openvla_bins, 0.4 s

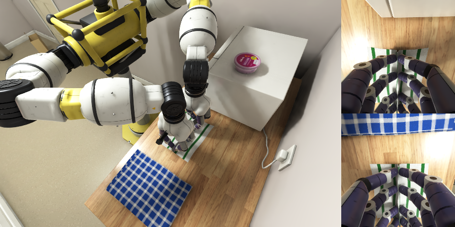R 35 141 822, 9 57 82, -80 -45 40, 0, tips 29 -12 235, 29 13 235, -29 13 235, -29 -13 235. L 123 40 882, 9 57 82, 80 45 -40, 0, tips 29 10 235, 29 -15 235, -29 -13 236, -29 12 236. Camera 797, -9 -57 -82

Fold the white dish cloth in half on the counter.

129 102 84 128 128 128 0 128 128 128 128 128 128 128 128 128 128 128 128 129 102 83 128 128 128 0 128 128 128 128 128 128 128 128 128 128 128 128
